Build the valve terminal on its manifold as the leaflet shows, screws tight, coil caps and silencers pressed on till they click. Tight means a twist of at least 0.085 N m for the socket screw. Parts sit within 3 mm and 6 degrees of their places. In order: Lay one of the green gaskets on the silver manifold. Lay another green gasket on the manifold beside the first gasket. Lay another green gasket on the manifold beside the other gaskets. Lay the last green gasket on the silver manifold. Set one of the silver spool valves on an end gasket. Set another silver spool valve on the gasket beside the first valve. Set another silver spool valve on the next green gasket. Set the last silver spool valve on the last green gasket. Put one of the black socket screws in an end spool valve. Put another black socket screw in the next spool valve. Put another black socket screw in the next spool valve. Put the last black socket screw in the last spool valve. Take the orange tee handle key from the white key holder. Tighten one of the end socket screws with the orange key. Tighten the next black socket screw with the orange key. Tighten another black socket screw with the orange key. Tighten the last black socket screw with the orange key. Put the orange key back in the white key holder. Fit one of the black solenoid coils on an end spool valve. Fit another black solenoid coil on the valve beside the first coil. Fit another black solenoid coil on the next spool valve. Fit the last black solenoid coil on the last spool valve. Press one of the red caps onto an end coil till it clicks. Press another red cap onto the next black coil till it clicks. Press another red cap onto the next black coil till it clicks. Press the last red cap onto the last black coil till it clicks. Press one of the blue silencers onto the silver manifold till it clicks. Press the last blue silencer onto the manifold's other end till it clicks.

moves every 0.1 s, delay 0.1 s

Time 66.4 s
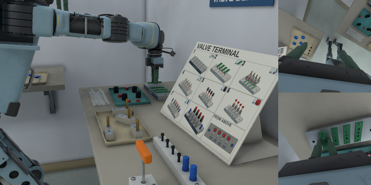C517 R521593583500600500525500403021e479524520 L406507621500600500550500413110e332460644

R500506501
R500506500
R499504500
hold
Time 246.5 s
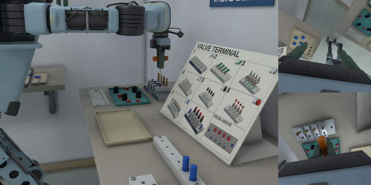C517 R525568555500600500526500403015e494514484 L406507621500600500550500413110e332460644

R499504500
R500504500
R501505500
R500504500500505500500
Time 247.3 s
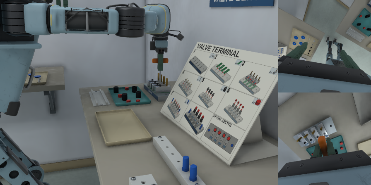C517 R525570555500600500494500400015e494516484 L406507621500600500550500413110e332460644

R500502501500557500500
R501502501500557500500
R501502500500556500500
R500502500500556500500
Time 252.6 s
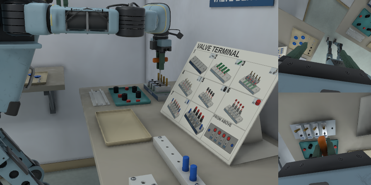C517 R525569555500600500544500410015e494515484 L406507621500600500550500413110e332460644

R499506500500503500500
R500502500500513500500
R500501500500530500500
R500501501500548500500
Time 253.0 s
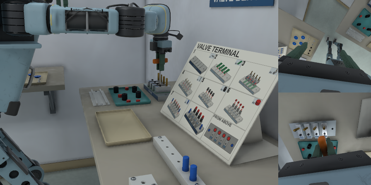C517 R525570555500600500536500407015e494516484 L406507621500600500550500413110e332460644

R500501501500557500500
R500501501500559500500
R500501501500559500500
R500501501500559500500
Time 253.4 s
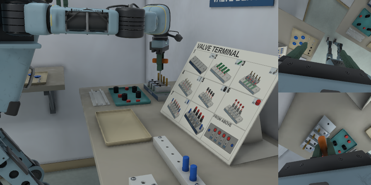C517 R525570555500600500455500411015e494516484 L406507621500600500550500413110e332460644

R500502500500558500500
R501502500500558500500
R501502500500559500500
R501502500500559500500
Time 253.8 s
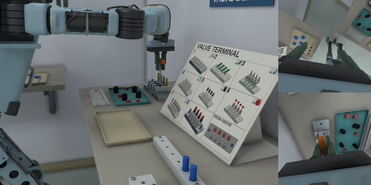C517 R525570555500600500403500476015e494517485 L406507621500600500550500413110e332460644

R501502500500559500500
R501502500500559500500e500499498
R500502500500559499500
R500502499500559499500
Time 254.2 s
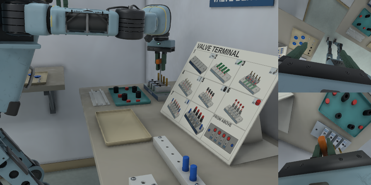C517 R525570555500600500419500559015e494517485 L406507621500600500550500413110e332460644

R501502499500559500500
R501502499500559500500
R501502499500559500500
R500502499500559500500
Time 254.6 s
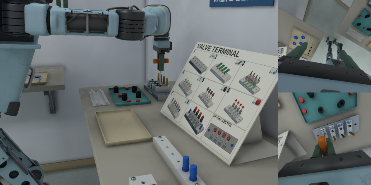C517 R525570555500600500494500600015e494518484 L406507621500600500550500413110e332460644

R501502499500559500500
R500502499499559500500
R500502499499559500500
R500503499500558500500
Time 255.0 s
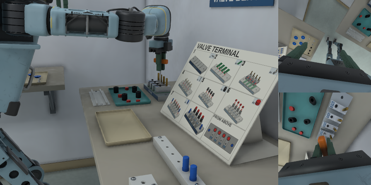C517 R525571555500600500573500569015e494519484 L406507621500600500550500413110e332460644

R500502499500558500500
R500502500500556500500
R500502500499537500500
R500502500500515500500
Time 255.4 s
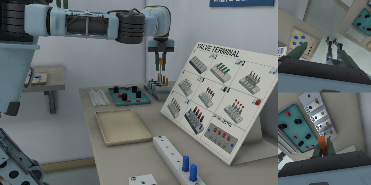C517 R525571555500600500600500494015e494520484 L406507621500600500550500413110e332460644

R500502500500503500500
hold
hold
R501499499
R501496499500497500500
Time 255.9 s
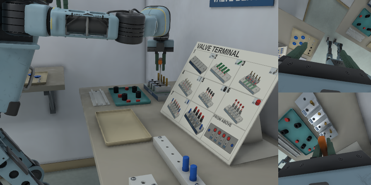C517 R525571555500600500599500488015e494520484 L406507621500600500550500413110e332460644

R501495499500477500500
R501496499500454500500
R500499500500443500500
R500500501500441500500e500494499
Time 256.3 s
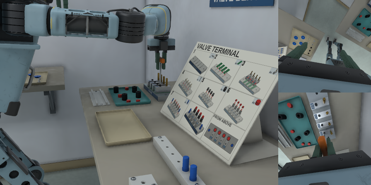C517 R525569554500600500595500532015e494519484 L406507621500600500550500413110e332460644

R500500501500441500500
R500499500500442500500
R500500500500442500500
R500500501500441500500
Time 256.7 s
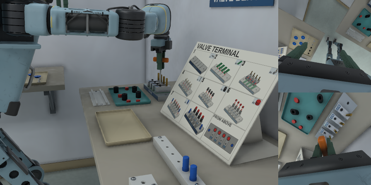C517 R525569555500600500537500593015e494518484 L406507621500600500550500413110e332460644

R500500501500440500500
R500500501500440500500
R500501500500440500500
R500501500500440500500
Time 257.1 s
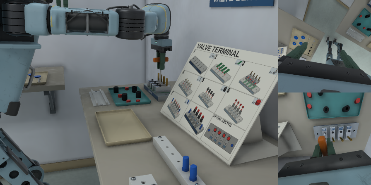C517 R525569555500600500451500587015e494517484 L406507621500600500550500413110e332460644

R500500500500440500500
R500499500500440500500
R499500500500440501500
R499500500500440501500
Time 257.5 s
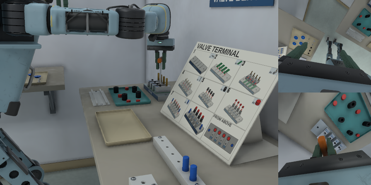C517 R525569555500600500401500517015e494517484 L406507621500600500550500413110e332460644

R499500500500440500500
R499500500500440500500
R500500500500440500500
R500499500500440500500
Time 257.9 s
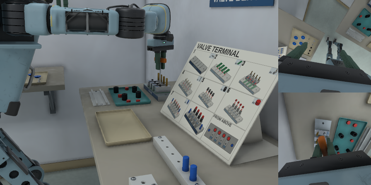C517 R525569555500600500425500434015e494516484 L406507621500600500550500413110e332460644

R500499500500440500500
R500500499500440500500
R500501499500440500500
R500501499500442500500
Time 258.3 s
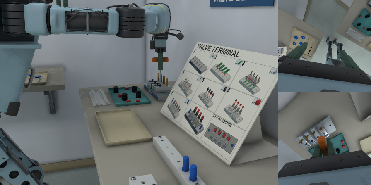C517 R525569555500600500504500400015e494516484 L406507621500600500550500413110e332460644

R500503500500460500500
R500505500
R500504500499501500500
R500502500499511500500
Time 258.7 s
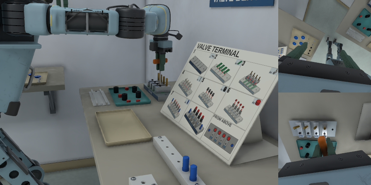C517 R525571555500600500548500412015e494517483 L406507621500600500550500413110e332460644

R500502500500528500500
R500501500500547500500e500498500
R500501500500557500500
R500501500500559500500
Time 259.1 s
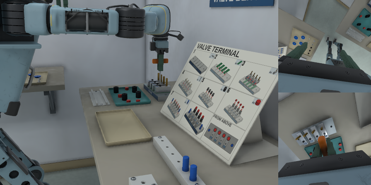C517 R525571555500600500500500400015e494516484 L406507621500600500550500413110e332460644

R500502500500559500500
R500502500500559500500
R500502500500558500500
R500502500500558500500
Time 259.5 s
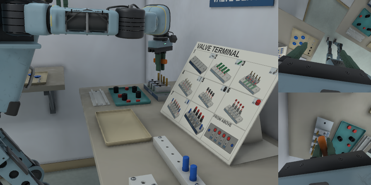C517 R525571555500600500423500436015e494517484 L406507621500600500550500413110e332460644

R500502500500559500500
R501502500500559500500
R501502500500559500500
R500502500500559500500
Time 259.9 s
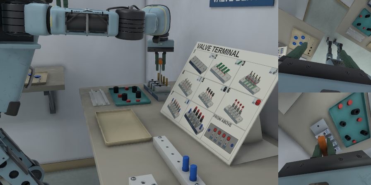C517 R525571555500600500402500517015e494518484 L406507621500600500550500413110e332460644

R500502500500559500500
R500502500500559500500e500499500
R501502499500559500500
R500502499500559500500
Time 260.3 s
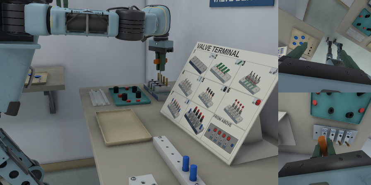C517 R525571555501600500450500587015e494518484 L406507621500600500550500413110e332460644

R500502499500559500500
R500502499500558501500
R500502499500558501500
R500502499499559500500
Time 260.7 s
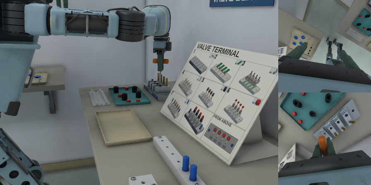C517 R525571555500600500534500594015e494519484 L406507621500600500550500413110e332460644

R500502499499559500500
R500502499500559500500
R500502499500559500500
R500502500500557500500
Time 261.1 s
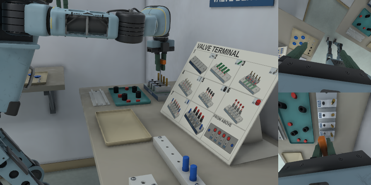C517 R525571555500600500594500534015e494520484 L406507621500600500550500413110e332460644

R500502500500539500500
R500502500500516500500
hold
hold
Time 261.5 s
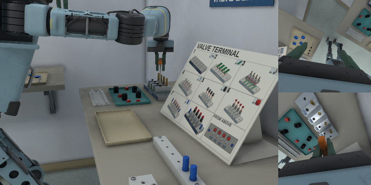C517 R525571555500600500599500488015e494521484 L406507621500600500550500413110e332460644

R500499500500500500500
R499496500500496500500
R500495500500476500500
R500496500500455500500
R500499500500445500500
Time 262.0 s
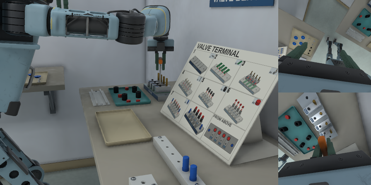C517 R525570555500600500600500503015e494520484 L406507621500600500550500413110e332460644

R501500500500443500500
R501500500500442500500
R500500501500441500500
R500500501500440500500
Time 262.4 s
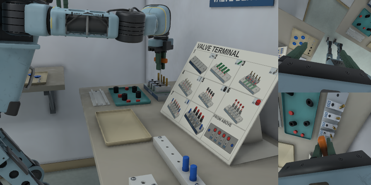C517 R525569555500600500565500576015e494519484 L406507621500600500550500413110e332460644

R500500501500440500500
R500500500500440500500
R500500500500440500500
R500500500500440500500
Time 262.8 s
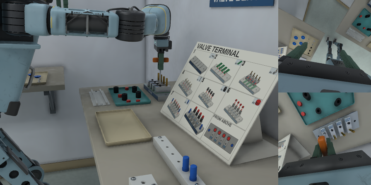C517 R525569555500600500482500598015e494518484 L406507621500600500550500413110e332460644

R500500500500440500500
R499500501500440500500
R499500501500440500500e500495498
R499500500500440500500
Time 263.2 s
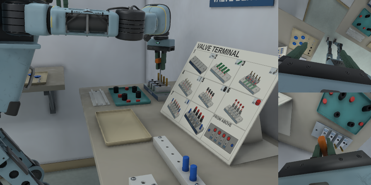C517 R525570555500600500412500548015e494518484 L406507621500600500550500413110e332460644

R500499499500440500500
R500499500500440500500
R500500500500440500500
R500500500500440501500
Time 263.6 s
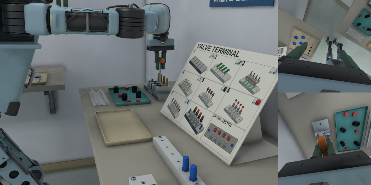C517 R525569555500600500407500462015e494516484 L406507621500600500550500413110e332460644

R500500499500440501500
R499500499500440500500
R499500499500440500500
R500500500500440500500
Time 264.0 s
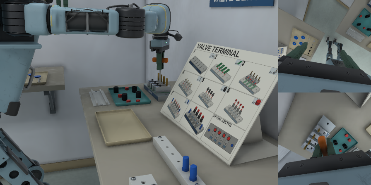C517 R524570555500600500471500404015e494516484 L406507621500600500550500413110e332460644

R500501500500442500500
R500503500500460500500
R500505500
R500504500500501500500
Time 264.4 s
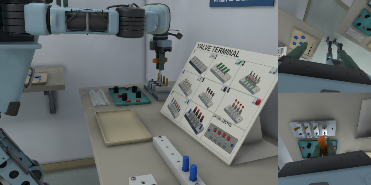C517 R524570555500600500546500411015e494516484 L406507621500600500550500413110e332460644

R499503500500511500500
R500502500500529500500
R500502500500547501500
R500502500500556501500
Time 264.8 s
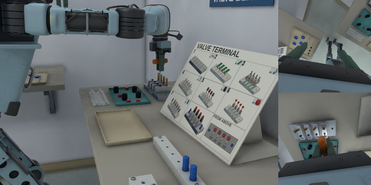C517 R524571555501600500530500405015e494517484 L406507621500600500550500413110e332460644

R500502500500559500500
R500502500500560500500e500499501
R500502500500560500500
R500502500500560500500
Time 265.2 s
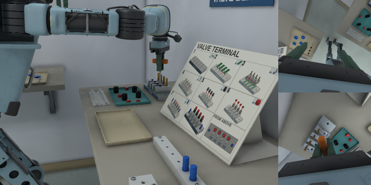C517 R525571555500600500448500414015e494517484 L406507621500600500550500413110e332460644

R500502500500559500500
R500502500500559501500
R500502500500559501500
R500502500500559500500
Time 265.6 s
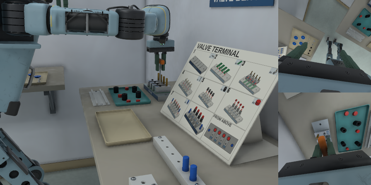C517 R525571555500600500401500485015e494517484 L406507621500600500550500413110e332460644

R501502500499559500500
R501502499500559501500
R501502499500559500500
R501502499500559500500
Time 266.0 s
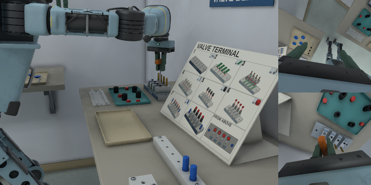C517 R525571555500600500425500566015e494518484 L406507621500600500550500413110e332460644

R500502499499559500500
R500502499500559500500e501500499
R500502499500559500500
R500502499500560500500
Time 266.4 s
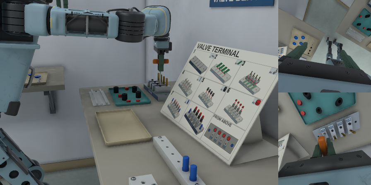C517 R525571555500600500502500600015e494519484 L406507621500600500550500413110e332460644

R500502499499560500500
R500502499499559500500
R500502499500559500500
R500502499500559500500
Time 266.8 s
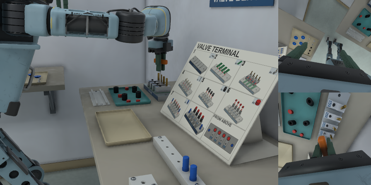C517 R525571555500600500578500563015e494520484 L406507621500600500550500413110e332460644

R500502499500558500500
R500502500500540500500
R500502500500516500500
hold
